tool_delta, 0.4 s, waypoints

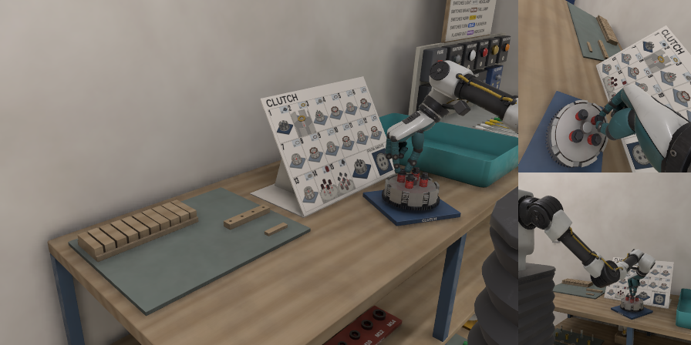R 346 411 1056, 0 100 0, -100 0 -1, 3, tips 15 32 125, 16 56 127, 6 43 74, -10 41 66, -21 39 59. Base. Camera 512, 0 37 93, 100 1 0

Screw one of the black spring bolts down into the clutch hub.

R500498501500500584497t501515496i502487494m500500496r500500496l501500497 B500500500
